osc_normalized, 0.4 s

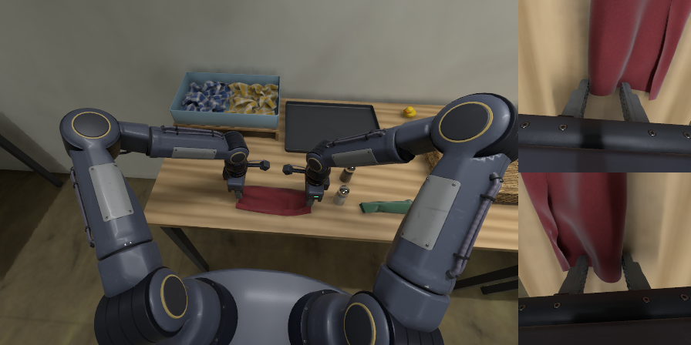R 443 -130 14, 0 -1 -100, 100 0 0, 44. L 453 110 14, 0 0 -100, -100 1 0, 40. Base. Head 5 55. Camera 45 6 714, 57 5 -82, 9 -100 0

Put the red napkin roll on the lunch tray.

[0.000, 0.000, 0.005, -0.001, 0.006, 0.001, 0.34, 0.000, 0.000, 0.000, 0.000, 0.000, 0.000, 0.39, 0.000, 0.000, 0.000, 0.000, 0.000]
